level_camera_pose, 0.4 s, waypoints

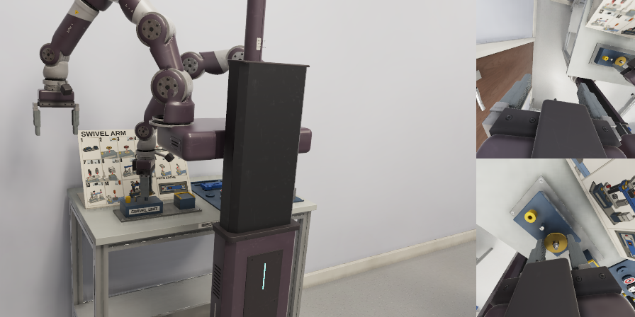R -297 472 1407, 3 100 1, -1 -1 100, 45. L -533 239 1228, 0 100 0, 86 1 51, 94. Base. Camera 551, 2 23 97, 100 -7 0
R426618602503600501499499600045 L367560557500600500586501551094 B500500500

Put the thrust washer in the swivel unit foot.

R426623602501600500499500600040 L367560557500600500586500552094
